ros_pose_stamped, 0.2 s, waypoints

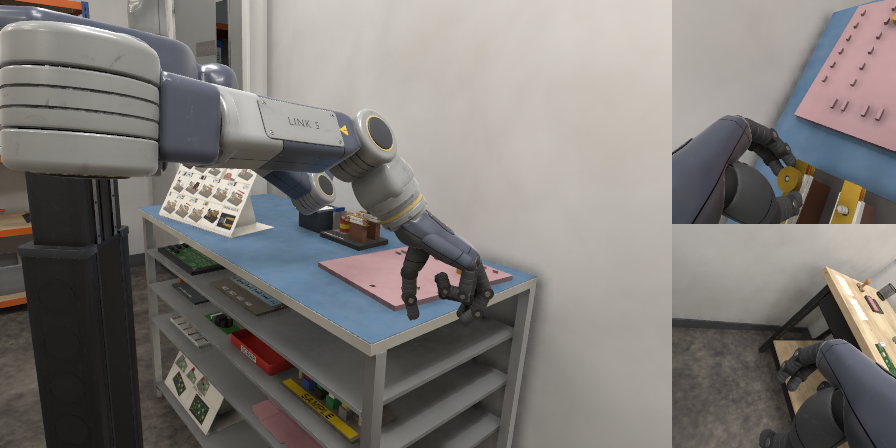R 492 -239 175, 1 -1 -100, 100 0 1, 49, tips 15 14 125, 24 79 126, 6 78 125, -10 40 66, -21 40 60. L 458 626 112, 1 0 -100, -100 -6 -1, 23, tips 14 -29 124, 25 -67 125, 6 -66 126, -9 -42 56, -22 -42 51. Base. Camera 366 -797 428, -2 97 -25, 100 3 4
right_pose: {position: {x: 0.4922, y: -0.2394, z: 0.1753}, orientation: {x: 0.707, y: 0.707, z: 0.000, w: 0.004}}
right_gripper: {position: 0.0491}
right_thumb: {thumb_x: 0.0150, thumb_y: 0.0144, thumb_z: 0.1245}
right_index: {index_x: 0.0239, index_y: 0.0787, index_z: 0.1256}
right_middle: {middle_x: 0.0059, middle_y: 0.0784, middle_z: 0.1254}
right_ring: {ring_x: -0.0102, ring_y: 0.0398, ring_z: 0.0665}
right_little: {little_x: -0.0212, little_y: 0.0396, little_z: 0.0597}
left_pose: {position: {x: 0.4581, y: 0.6260, z: 0.1120}, orientation: {x: -0.730, y: 0.684, z: -0.005, w: 0.003}}
left_gripper: {position: 0.0233}
left_thumb: {thumb_x: 0.0144, thumb_y: -0.0285, thumb_z: 0.1240}
left_index: {index_x: 0.0246, index_y: -0.0673, index_z: 0.1255}
left_middle: {middle_x: 0.0060, middle_y: -0.0664, middle_z: 0.1255}
left_ring: {ring_x: -0.0094, ring_y: -0.0416, ring_z: 0.0560}
left_little: {little_x: -0.0220, little_y: -0.0418, little_z: 0.0509}
base: {forward: 0.0000, left: 0.0000, turn_left: 0.000}

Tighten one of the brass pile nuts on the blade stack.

right_pose: {position: {x: 0.4920, y: -0.2397, z: 0.1753}, orientation: {x: 0.706, y: 0.708, z: 0.001, w: 0.004}}
right_gripper: {position: 0.0492}
right_thumb: {thumb_x: 0.0151, thumb_y: 0.0142, thumb_z: 0.1245}
right_middle: {middle_x: 0.0058, middle_y: 0.0775, middle_z: 0.1254}
right_ring: {ring_x: -0.0103, ring_y: 0.0399, ring_z: 0.0664}
right_little: {little_x: -0.0217, little_y: 0.0396, little_z: 0.0591}
left_pose: {position: {x: 0.4582, y: 0.6240, z: 0.1120}, orientation: {x: -0.958, y: 0.285, z: 0.001, w: 0.005}}
left_gripper: {position: 0.0330}
left_thumb: {thumb_x: 0.0154, thumb_y: -0.0231, thumb_z: 0.1240}
left_index: {index_x: 0.0238, index_y: -0.0718, index_z: 0.1255}
left_middle: {middle_x: 0.0060, middle_y: -0.0715, middle_z: 0.1256}
left_ring: {ring_x: -0.0103, ring_y: -0.0404, ring_z: 0.0613}
left_little: {little_x: -0.0210, little_y: -0.0391, little_z: 0.0561}
base: {forward: 0.0003, left: -0.0004, turn_left: 0.000}
